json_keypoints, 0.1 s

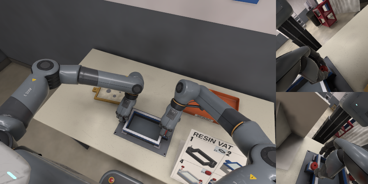R 441 -178 993, 0 0 -100, -96 27 0, 47, tips 17 15 124, 26 78 125, 6 78 125, -13 40 67. L 445 65 941, 0 0 -100, 99 -13 0, 15, tips 18 -30 123, 25 -63 125, 6 -61 124, -13 -40 59. Base. Camera 156 -164 1699, 50 24 -83, 39 -92 -3
{"right": {"points": [440.7, -177.2, 1112.7, 472.9, -186.7, 992.8, 408.8, -168.4, 992.6], "thumb": [16.7, 15.0, 123.7], "index": [26.4, 78.2, 125.0], "middle": [5.6, 78.1, 124.6], "ring": [-13.1, 40.0, 66.7]}, "left": {"points": [445.2, 65.0, 1060.5, 462.6, 62.9, 940.5, 427.5, 67.6, 940.5], "thumb": [17.9, -30.1, 123.2], "index": [24.9, -63.0, 125.0], "middle": [5.6, -60.9, 124.4], "ring": [-13.3, -40.4, 59.1]}, "base": [0.0, 0.0, 0.000]}

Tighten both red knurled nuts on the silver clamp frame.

{"right": {"points": [441.0, -177.3, 1112.6, 473.3, -186.7, 992.7, 409.1, -168.4, 992.5], "thumb": [16.9, 15.2, 123.7], "index": [26.6, 78.3, 125.0], "middle": [5.6, 78.2, 124.2], "ring": [-13.3, 40.1, 66.3]}, "left": {"points": [445.5, 65.6, 1059.2, 466.8, 63.0, 939.2, 423.9, 68.9, 939.2], "thumb": [17.7, -25.6, 123.2], "index": [25.4, -67.4, 124.9], "middle": [5.6, -66.4, 124.4], "ring": [-13.3, -40.0, 62.1]}, "base": [0.1, 0.0, -0.001]}
